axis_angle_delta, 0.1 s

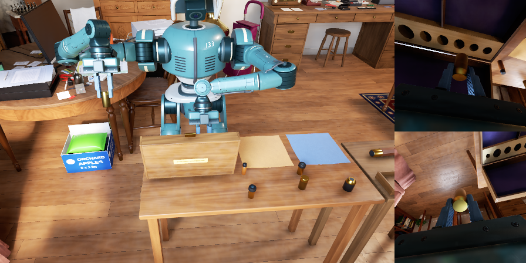R 406 -325 1082, 34 0 -94, 0 100 0, 28. L 438 18 882, 43 1 -90, -2 100 0, 28. Base. Camera 1253 -58 1529, -81 5 -59, 6 100 0

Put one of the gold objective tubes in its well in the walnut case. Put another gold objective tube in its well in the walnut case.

right position: 0.0 0.0 0.0; rotation: 0.49 -0.87 -0.06 0.1; gripper: 2.0
left position: 0.0 -1.0 -2.3; rotation: -0.81 -0.32 -0.50 0.3; gripper: 1.8
base: 0.0 0.0 0.0
